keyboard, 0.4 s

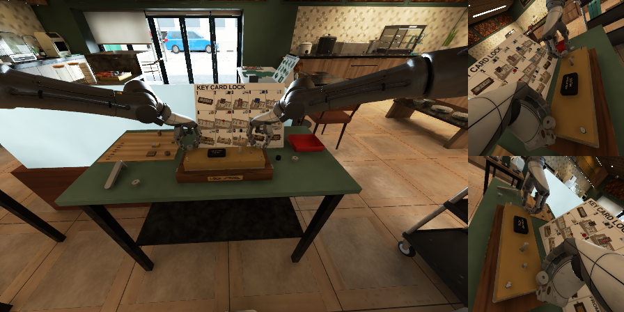R 99 346 524, 1 100 -1, -82 1 58, 33, tips 15 26 134, 26 75 135, 7 75 135, -11 43 71. L -174 345 510, -1 100 0, -75 0 -66, 33, tips 15 -26 134, 25 -75 135, 7 -76 136, -11 -44 71. Base. Camera 444, 0 62 79, 100 0 0

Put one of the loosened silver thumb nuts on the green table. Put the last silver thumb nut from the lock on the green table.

R> s1 e33 L> a1 r1 k1 e33 x1
